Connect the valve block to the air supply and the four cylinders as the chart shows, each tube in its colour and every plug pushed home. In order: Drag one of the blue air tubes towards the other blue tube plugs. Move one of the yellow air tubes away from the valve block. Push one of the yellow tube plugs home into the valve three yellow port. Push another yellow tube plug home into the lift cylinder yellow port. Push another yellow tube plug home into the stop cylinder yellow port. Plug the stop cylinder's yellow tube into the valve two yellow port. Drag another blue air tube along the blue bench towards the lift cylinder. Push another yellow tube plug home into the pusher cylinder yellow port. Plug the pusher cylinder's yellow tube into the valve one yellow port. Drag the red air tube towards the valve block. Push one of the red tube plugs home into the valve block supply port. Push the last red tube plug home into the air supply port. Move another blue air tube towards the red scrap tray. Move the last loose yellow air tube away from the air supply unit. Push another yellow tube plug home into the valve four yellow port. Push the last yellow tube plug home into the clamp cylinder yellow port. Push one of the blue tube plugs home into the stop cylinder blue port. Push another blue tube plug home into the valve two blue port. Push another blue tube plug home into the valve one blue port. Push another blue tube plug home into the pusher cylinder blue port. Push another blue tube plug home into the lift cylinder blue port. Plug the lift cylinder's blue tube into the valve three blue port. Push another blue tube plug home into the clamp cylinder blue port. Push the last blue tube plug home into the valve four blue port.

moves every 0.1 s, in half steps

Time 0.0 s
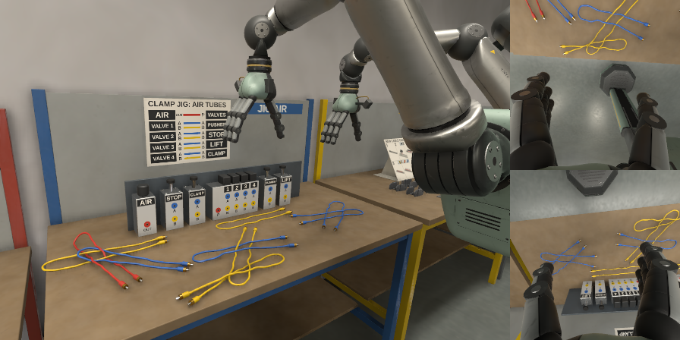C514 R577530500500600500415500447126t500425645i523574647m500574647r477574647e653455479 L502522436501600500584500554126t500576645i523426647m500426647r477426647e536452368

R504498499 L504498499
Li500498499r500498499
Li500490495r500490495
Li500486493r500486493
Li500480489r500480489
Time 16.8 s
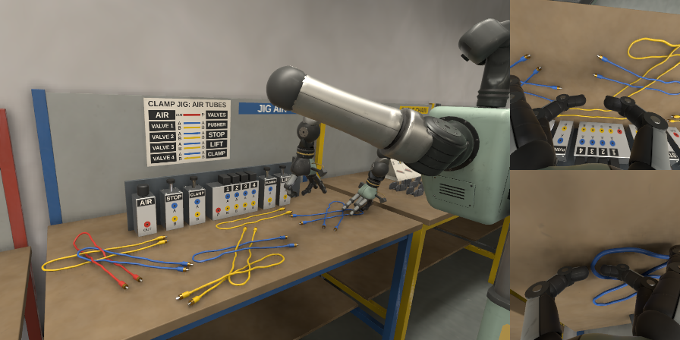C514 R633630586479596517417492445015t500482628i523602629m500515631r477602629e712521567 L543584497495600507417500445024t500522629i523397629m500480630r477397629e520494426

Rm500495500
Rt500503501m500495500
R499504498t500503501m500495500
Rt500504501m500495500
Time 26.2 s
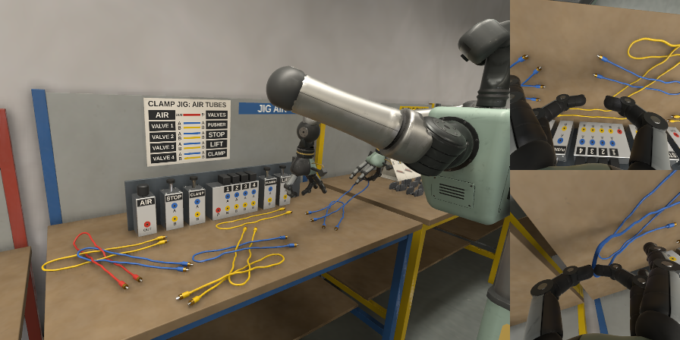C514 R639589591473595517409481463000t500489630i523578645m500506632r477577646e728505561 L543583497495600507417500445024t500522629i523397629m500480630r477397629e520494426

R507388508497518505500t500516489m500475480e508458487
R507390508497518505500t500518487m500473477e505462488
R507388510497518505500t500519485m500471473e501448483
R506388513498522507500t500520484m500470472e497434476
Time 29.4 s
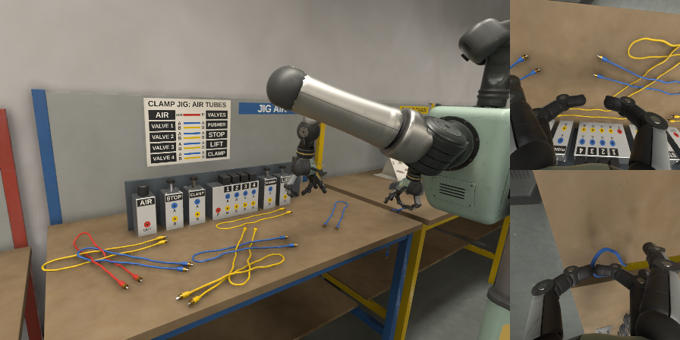C514 R674616560501598522442483580000t500489630i523577645m500506633r477577645e736512559 L543583497495600507417500445024t500522629i523397629m500480630r477397629e520494426

R533562452487500500500e529554491
R524546463490498501500e528544489
R519534473492498501500e522532489
R510518484e512522492
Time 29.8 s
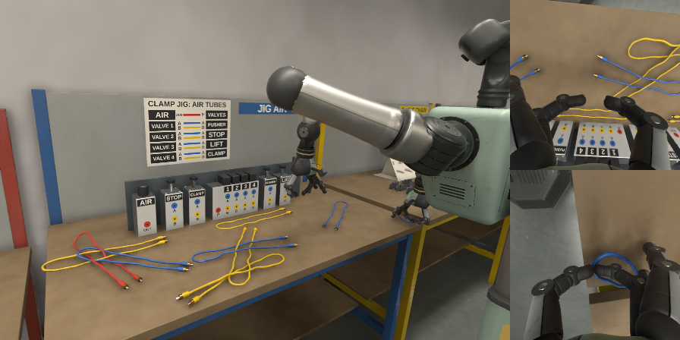C514 R680626552501599515442489581000t500489630i523577645m500506633r477577645e742522556 L543584497495600507417500445024t500522629i523397629m500480630r477397629e520494426

R504506492498500501500
hold
hold
hold
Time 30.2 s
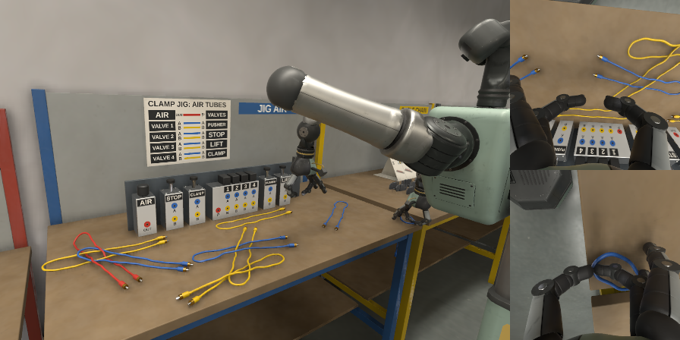C514 R680628551501599513442490581000t500489630i523577645m500506633r477577645e743523556 L543584497495600507417500445024t500522629i523397629m500480630r477397629e520494426

hold
hold
hold
hold
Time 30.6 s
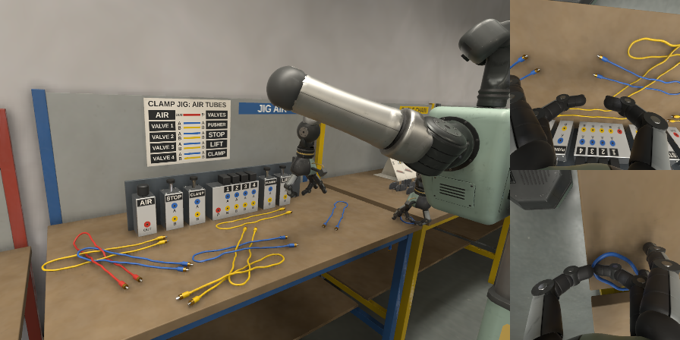C514 R680628551501599513442490581000t500489630i523577645m500506633r477577645e743523556 L543584497495600507417500445024t500522629i523397629m500480630r477397629e520494426

hold
hold
hold
hold
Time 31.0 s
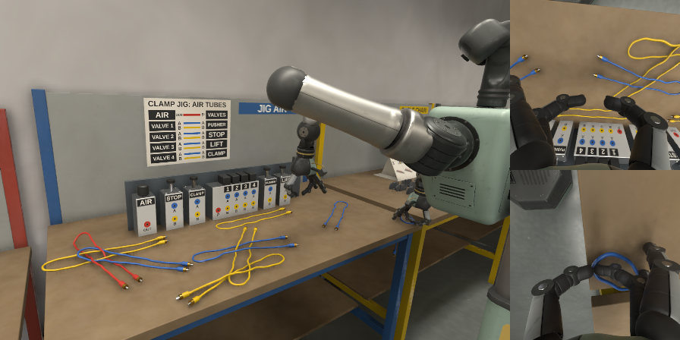C514 R680628551501599513442490581000t500489630i523577645m500506633r477577645e743523556 L543584497495600507417500445024t500522629i523397629m500480630r477397629e520494426

hold
hold
hold
hold
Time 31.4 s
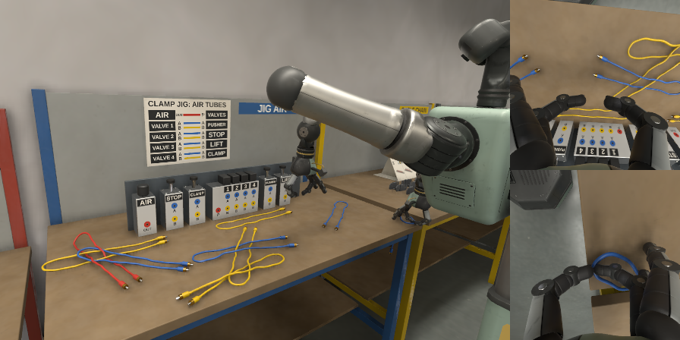C514 R680628551501599513442490581000t500489630i523577645m500506633r477577645e743523556 L543584497495600507417500445024t500522629i523397629m500480630r477397629e520494426

hold
hold
hold
hold
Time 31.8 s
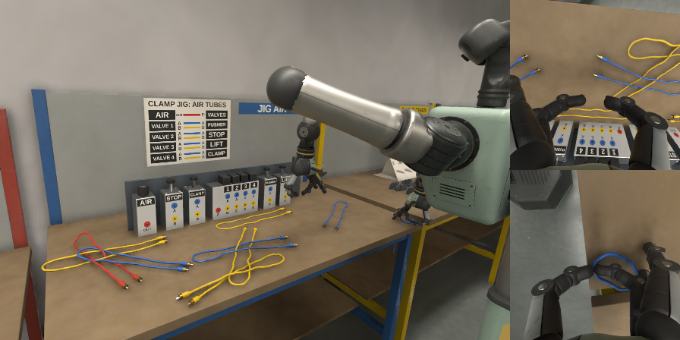C514 R680628551501599513442490581000t500489630i523577645m500506633r477577645e743523556 L543584497495600507417500445024t500522629i523397629m500480630r477397629e520494426

hold
hold
hold
hold
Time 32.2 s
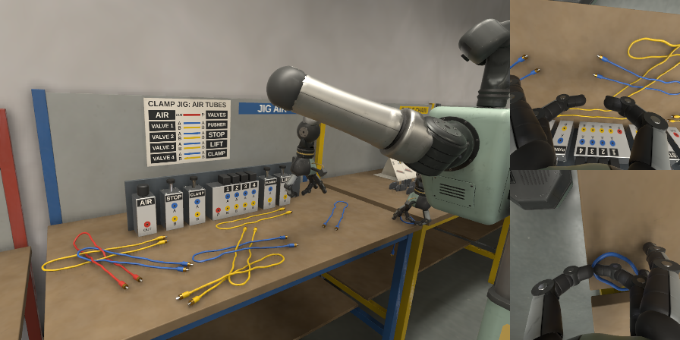C514 R680628551501599513442490581000t500489630i523577645m500506633r477577645e743523556 L543584497495600507417500445024t500522629i523397629m500480630r477397629e520494426

hold
hold
hold
hold
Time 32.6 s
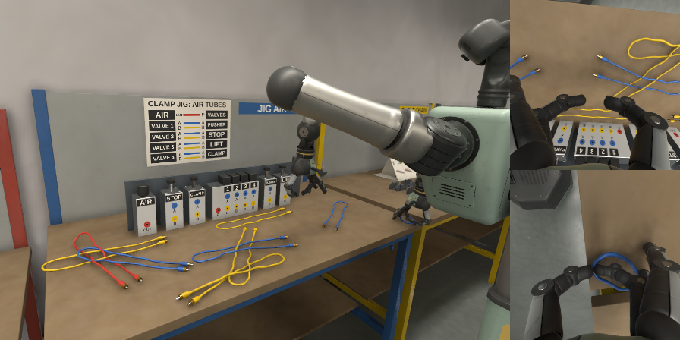C514 R680628551501599513442490581000t500489630i523577645m500506633r477577645e743523556 L543584497495600507417500445024t500522629i523397629m500480630r477397629e520494426

hold
hold
hold
hold
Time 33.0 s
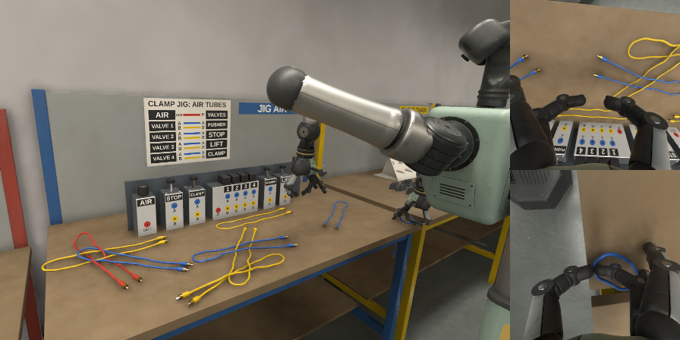C514 R680628551501599513442490581000t500489630i523577645m500506633r477577645e743523556 L543584497495600507417500445024t500522629i523397629m500480630r477397629e520494426

hold
hold
hold
hold
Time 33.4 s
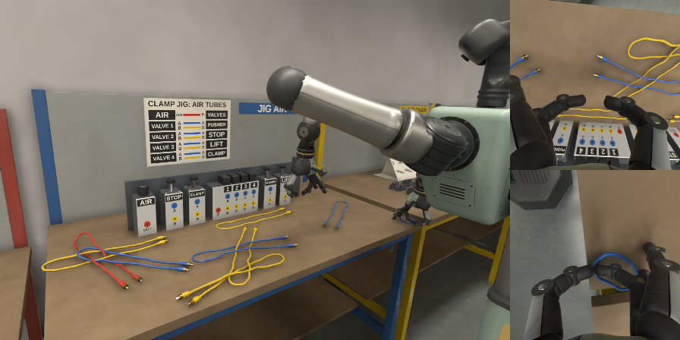C514 R680628551501599513442490581000t500489630i523577645m500506633r477577645e743523556 L543584497495600507417500445024t500522629i523397629m500480630r477397629e520494426

hold
hold
hold
hold
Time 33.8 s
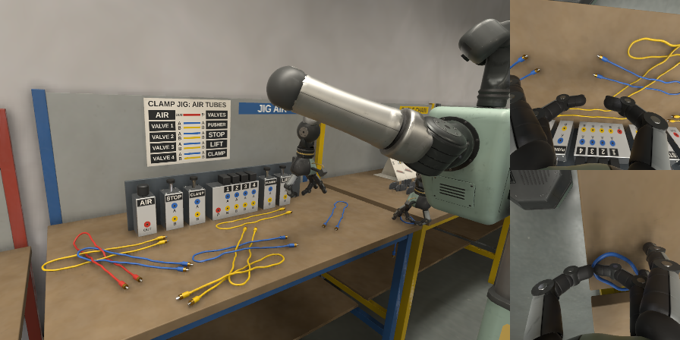C514 R680628551501599513442490581000t500489630i523577645m500506633r477577645e743523556 L543584497495600507417500445024t500522629i523397629m500480630r477397629e520494426

hold
hold
hold
hold
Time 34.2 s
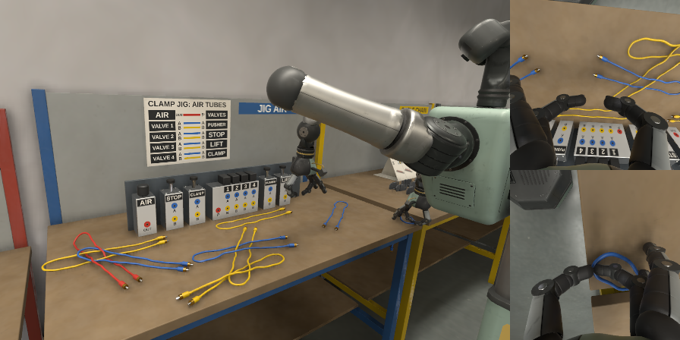C514 R680628551501599513442490581000t500489630i523577645m500506633r477577645e743523556 L543584497495600507417500445024t500522629i523397629m500480630r477397629e520494426

hold
hold
hold
hold
